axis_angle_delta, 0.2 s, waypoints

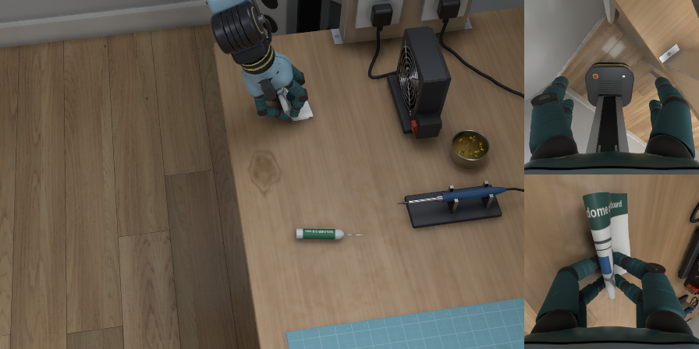R 238 -522 19, 28 26 -93, 67 64 38, 0, tips 18 -9 129, 19 6 129, -19 7 130, -19 -9 129. L 347 -17 101, 0 0 -100, 0 -100 0, 112, tips 19 66 131, 19 -66 131, -19 -66 131, -19 66 131. Camera 732 -1248 1121, -33 44 -83, 80 60 -1

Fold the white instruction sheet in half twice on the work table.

right position: -0.5 -0.4 0.2; rotation: -0.66 0.75 0.00 3.5; gripper: 0.0; thumb: 0.0 -0.3 0.0; index: 0.0 0.3 0.0; middle: 0.0 0.2 -0.1; ring: 0.0 -0.1 -0.1
left position: 0.0 0.0 0.0; rotation: -0.79 -0.61 0.03 0.1
